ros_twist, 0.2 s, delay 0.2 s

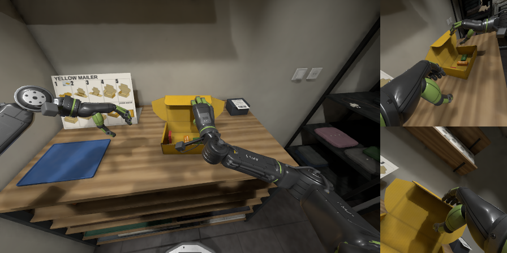R 568 -19 194, 86 16 -49, 48 9 87, 68, tips 15 4 124, 21 86 125, 4 88 125, -13 89 122, -27 91 109. L 478 268 183, -1 -35 -94, -71 66 -24, 55, tips 15 -12 125, 21 -82 125, 4 -82 125, -13 -82 121, -27 -84 109. Base. Head 0 40. Camera 107 2 502, 77 0 -64, 0 -100 0

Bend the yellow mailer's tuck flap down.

right_twist: {linear: {x: -0.062, y: -0.106, z: 0.112}, angular: {x: -0.04, y: 0.04, z: -0.01}}
right_gripper: {position: 0.069}
right_thumb: {thumb_x: 0.000, thumb_y: 0.000, thumb_z: 0.000}
right_index: {index_x: -0.005, index_y: 0.009, index_z: 0.000}
right_middle: {middle_x: 0.000, middle_y: 0.000, middle_z: 0.000}
right_ring: {ring_x: 0.000, ring_y: 0.000, ring_z: 0.000}
right_little: {little_x: 0.000, little_y: 0.000, little_z: 0.000}
left_twist: {linear: {x: 0.001, y: 0.002, z: 0.000}, angular: {x: 0.00, y: 0.00, z: 0.00}}
left_gripper: {position: 0.055}
left_thumb: {thumb_x: 0.000, thumb_y: 0.000, thumb_z: 0.000}
left_index: {index_x: 0.000, index_y: 0.000, index_z: 0.000}
left_middle: {middle_x: 0.000, middle_y: 0.000, middle_z: 0.000}
left_ring: {ring_x: 0.000, ring_y: 0.000, ring_z: 0.000}
left_little: {little_x: 0.000, little_y: 0.000, little_z: 0.000}
cmd_vel: {linear: {x: 0.000, y: 0.000}, angular: {z: 0.00}}
head: {pan: 0.00, tilt: 0.00}
